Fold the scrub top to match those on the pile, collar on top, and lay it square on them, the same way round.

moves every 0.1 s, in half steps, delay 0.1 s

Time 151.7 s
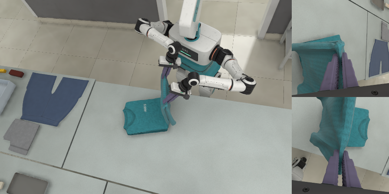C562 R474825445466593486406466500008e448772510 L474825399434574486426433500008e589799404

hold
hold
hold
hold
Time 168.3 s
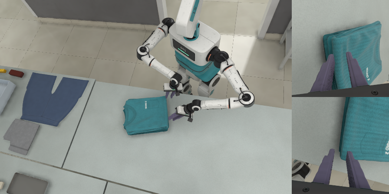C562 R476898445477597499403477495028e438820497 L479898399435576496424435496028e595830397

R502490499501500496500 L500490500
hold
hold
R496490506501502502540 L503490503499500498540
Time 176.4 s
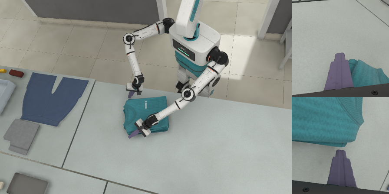C562 R392919461450587492413450496000e413824531 L396917374422556474446459573000e512855423

R499500498 L501502502472518490500
R501500497 L501498502472520490500
R501500497 L499500504476518491500
R500500494 L499500504485510494500
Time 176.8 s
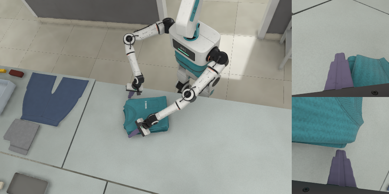C562 R392919461451587492413450496000e413824531 L396917375422556473456480587000e513855422

R501500491 L499502509496504499500
R501500491 L498500507
R501500489 L499502511
R501500489 L499500511
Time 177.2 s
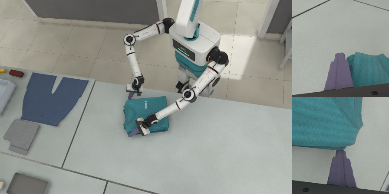C562 R392919459451587492413450496000e414824529 L395918376421556473458484589000e513854422

R501500491 L499500511
R499500492 L499498509
R499500490 L499498509
R501500489 L499500511
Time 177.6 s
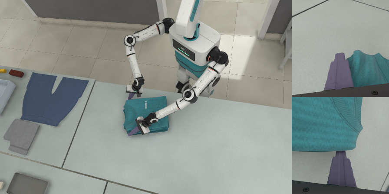C562 R392919457451587492413450496000e414825528 L395917379421556473458484589000e514853420

R501500491 L501500510
R501500491 L501500510
R501500491 L499502509
R500500494 L498502507
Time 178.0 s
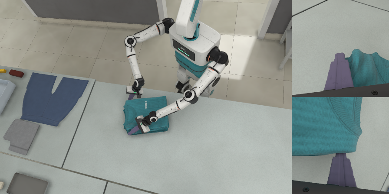C562 R392919455450587492413450496000e415825526 L395917380421556473458484589000e515852419

hold
hold
hold
hold
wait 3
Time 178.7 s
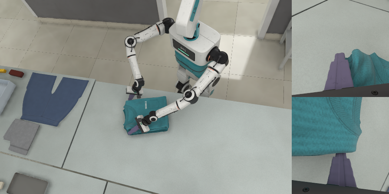C562 R392919455450587492413450496000e415825525 L395917381421555473458484589000e515852419

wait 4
R497500505 L501502496
R497500509 L499502490
R496500514 L498500488
R497498516 L500496487
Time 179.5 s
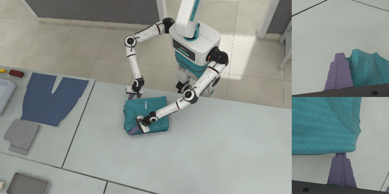C562 R392919455451587492413450495000e415825526 L395918380421556473458484589000e515853420

R497496516 L503494484
R501494515 L505492484
R501494515 L508492485
R503494516 L508488487
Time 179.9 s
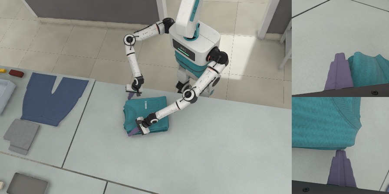C562 R391918459450586492413450496000e414824529 L395917377421556474458484589000e514853420

R505490515 L512486492502498499500
R507486515 L516484492504498499500
R510476511502502499500 L522478495508496499500
R518466509501504497500 L529468499512494498500
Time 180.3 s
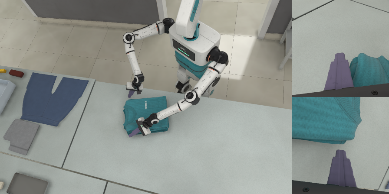C562 R392916462450586492414450496000e413822532 L398914375422556473457483589000e518850415

R525452506 L536456501514494498500
R530442507499504498500 L539450504515494499500
R535436505501504497500 L544444505515494499500
R539432502501504497500 L548440505514494498500
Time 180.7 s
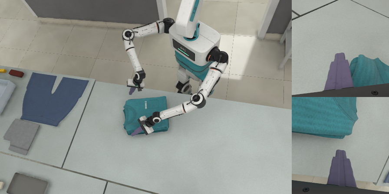C562 R398906464451587493413451498000e413816535 L405905375424559475453475584000e527843406

R540434501501504497500 L551438507516494497500e556454467
R543438503501504497540 L551442508516494499540e554456472
R545444502501502497540 L554446510518490496540
R545448502502504499540 L556448511522486495540
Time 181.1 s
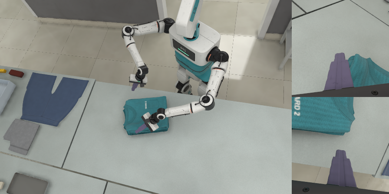C562 R407891464453588494412453500000e414808535 L417891376425563478448466578000e540833398

R547452501502504499540 L559450514523486492540
R550452498501504497540 L560450516523486492540
R554454499501504497540e520466485 L562452522521486493540
R556456498499504498540 L565454525521486493540
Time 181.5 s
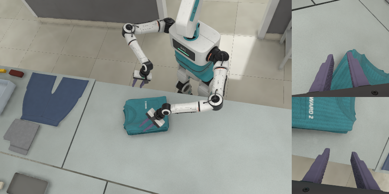C562 R417880464454589496411454502060e417802533 L430880378431569480438457566040e551826394

R556456498502504499540 L565454525521486493540
R558458496502502499528 L566454527521486493540
R559462495501502497500 L564456529519488494528e546472500
R558464496501504497500 L565458531519488494500e547474501
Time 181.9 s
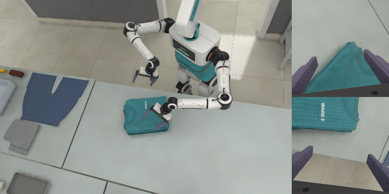C562 R430870464454589497411454504128e422795528 L444869384436575483430451551120e563821393

R555464495 L565460531519488494500e549480503
R557468494500502500500 L563462530517490494500
R555470495500504500500 L558464529515490495500
R551472496 L556466528515490495500
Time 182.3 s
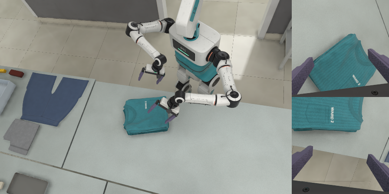C562 R443862463455589499411455505128e428790522 L459860390440579487424448538128e574816393

R549476494501502497500 L553470527515492495500
R544478494 L551472525513494496500
R540480495 L546474525511494496500
R537484496500502500500 L539476521509494497500
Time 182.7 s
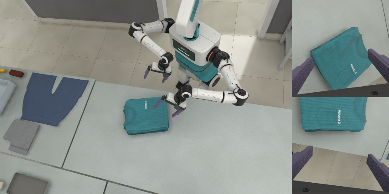C562 R454856461456590500411456507128e435786517 L471853396443582492420446527128e582815395

R522490497 L523488511505496496500
hold
L498500501
hold
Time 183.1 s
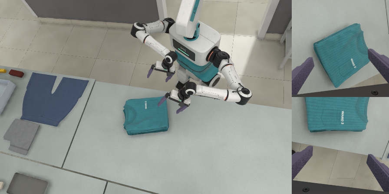C562 R459854461455590500411456508128e438785515 L476850399444583493418447522128e586814396

hold
hold
hold
hold
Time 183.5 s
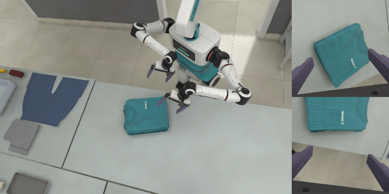C562 R459854461456590500411456508128e438785515 L476850399445583493418447522128e585814395

hold
hold
hold
hold
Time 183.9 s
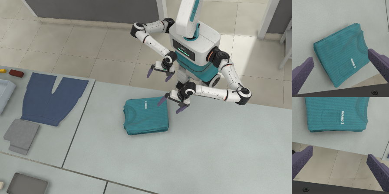C562 R459854461456590500411456508128e438785515 L476850399445583493418447522128e585814396

done
